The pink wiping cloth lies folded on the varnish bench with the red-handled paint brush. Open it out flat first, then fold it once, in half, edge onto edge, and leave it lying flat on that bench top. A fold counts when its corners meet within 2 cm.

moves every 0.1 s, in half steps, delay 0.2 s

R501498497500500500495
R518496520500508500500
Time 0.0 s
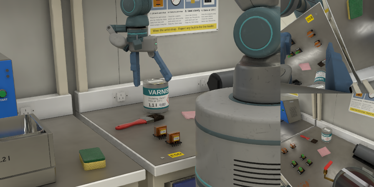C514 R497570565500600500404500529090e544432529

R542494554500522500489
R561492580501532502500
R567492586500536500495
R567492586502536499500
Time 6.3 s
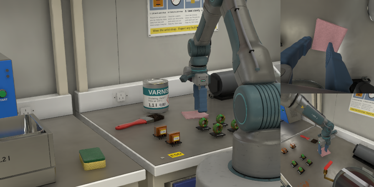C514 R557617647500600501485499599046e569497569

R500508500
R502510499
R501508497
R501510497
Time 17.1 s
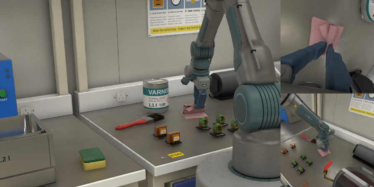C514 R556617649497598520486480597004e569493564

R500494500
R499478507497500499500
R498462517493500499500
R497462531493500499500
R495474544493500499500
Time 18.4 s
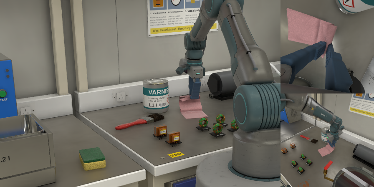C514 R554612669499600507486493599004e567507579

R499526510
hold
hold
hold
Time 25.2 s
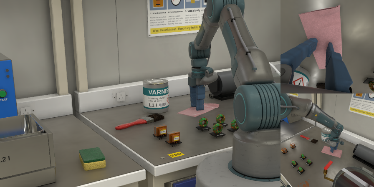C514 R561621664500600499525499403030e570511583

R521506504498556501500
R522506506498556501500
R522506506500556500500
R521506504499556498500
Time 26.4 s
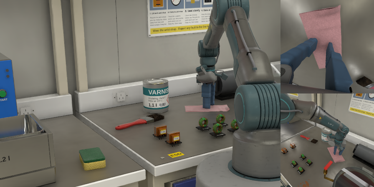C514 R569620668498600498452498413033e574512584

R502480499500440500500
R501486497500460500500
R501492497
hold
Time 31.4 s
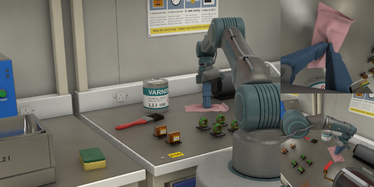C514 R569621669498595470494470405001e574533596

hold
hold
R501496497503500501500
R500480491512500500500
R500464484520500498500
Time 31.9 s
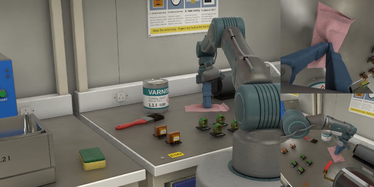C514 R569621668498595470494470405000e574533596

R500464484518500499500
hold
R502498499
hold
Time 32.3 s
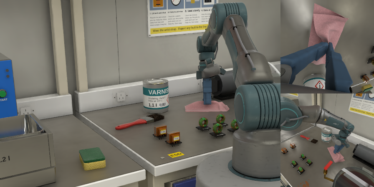C514 R569616666499598481494480402000e574521590

hold
hold
hold
R500496496
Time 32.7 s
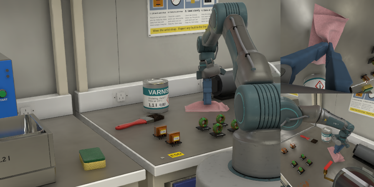C514 R569617666498598480494480402000e574520590

hold
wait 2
R502476492504500500500
R500456484511500499500
R499448470513500499500
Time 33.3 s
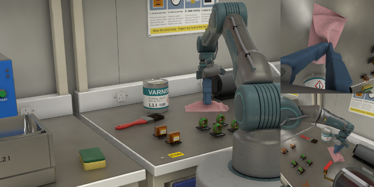C514 R569616666498598480494480402000e574519589

R498460460513500499500
R498472453513500499500
R497482446513500499500
R497494442512500498500
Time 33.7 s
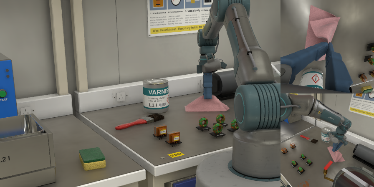C514 R568608660499599489494489401000e574505578

R498502444511500499500
R497512446512500500500
R498520448512500500500
R498528453513500499500
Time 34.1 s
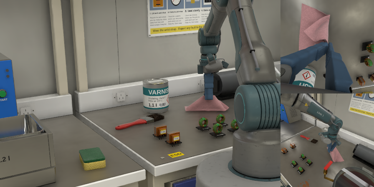C514 R568607650500600497494497400000e574496569

R498534460513500499500
R499542470513500499500
R500544479511500499516
R501528490
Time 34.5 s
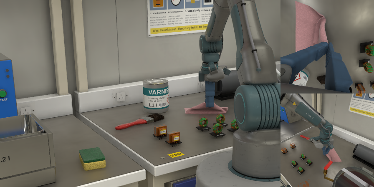C514 R567613641500600507494507400000e574491561

R500508496503500501500
hold
hold
R502496495
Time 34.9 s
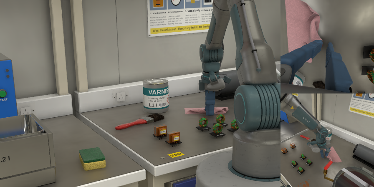C514 R567620639501599512494512401016e573491561

R501492490
R500484488
R500478488
R501484493
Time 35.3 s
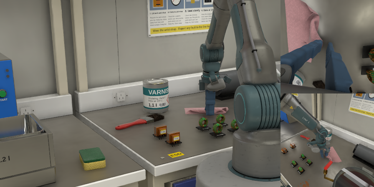C514 R567619638500599512494512401016e573490561

hold
hold
hold
R501496497
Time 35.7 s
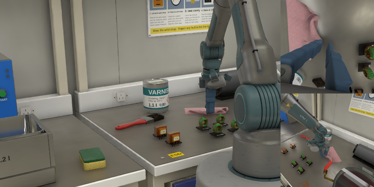C514 R567617637500599512494512401016e573489559

R501482497
R501456497
R502440512497500499510
R504442539496500500500
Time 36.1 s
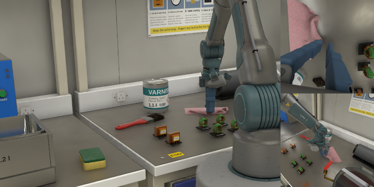C514 R567613637500599512494512401016e574487556

R507460565491500500520
R508476578491500500500
R508486583491500500510
R506490584491500500500
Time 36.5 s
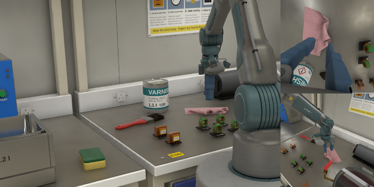C514 R568604648500600507494507400036e574491562

R506494584491500500500
R506496584491500500500
R505498566
R504498532498500501500
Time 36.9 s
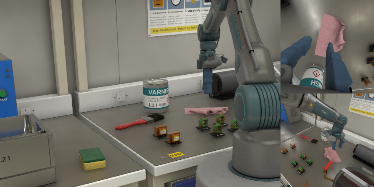C514 R569603664500600500494500400046e574501574

hold
hold
hold
hold
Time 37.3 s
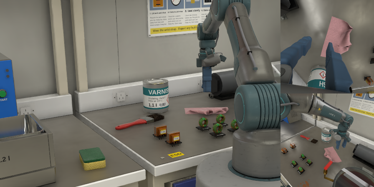C514 R569603670500600498494498400046e574509581

hold
R500500500
hold
R502498499
hold
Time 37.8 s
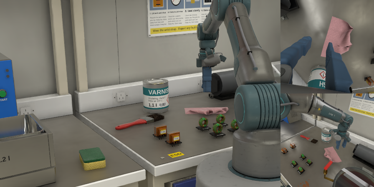C514 R569604671500600498494498400046e574509582

hold
R501492497503532498497
R500488496505562497495
R498490492508576498500
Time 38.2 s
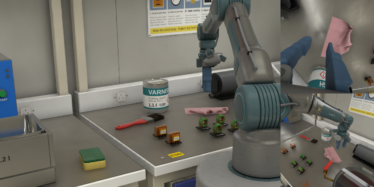C514 R569604671500600498492498400046e574509582

R497500490508576498500
R496506493508578498497
R496510493507578501495
R499510494507576501500
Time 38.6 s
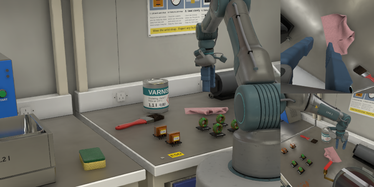C514 R568603670503600504436505423038e573505578

R499508494510576501497
R499510494510576501500
R499510494511578503500
R500512496509578504500
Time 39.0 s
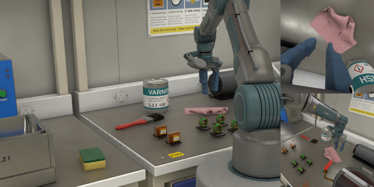C514 R568606669505600507408507461033e572504577

R500510496510576506495
R500510496512576505500
R500510496512576505500
R500510496513576507500
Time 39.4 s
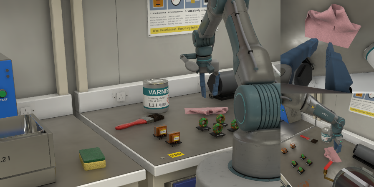C514 R568608669507599511401505516028e572503576

R501510497514576508495
R500510496514576508500
R500510496512576509500
R500510496513576511500
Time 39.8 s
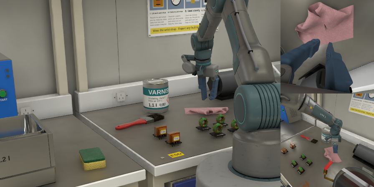C514 R567611668509598516424497565023e571502575

R501510497515576510495
R501512497516576512500
R501512497516576512500
R501510497517576513500
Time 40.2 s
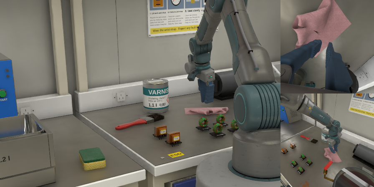C514 R567614668512597519469485594018e570502575

R501510497517574513500
R501510497518574515500
R501512497515570514497
R499516498510546510500
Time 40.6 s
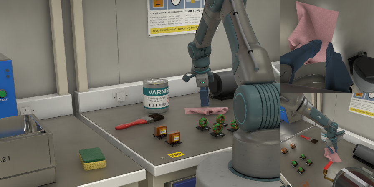C514 R567617668514596524523474594018e569502574

R501522497
R502520496
R502514496500500500505
hold
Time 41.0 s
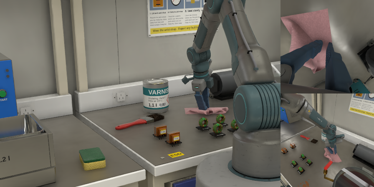C514 R567621668515596525548471582015e568503575

R501508497
hold
R502510496497498499509
R502510496490498503500
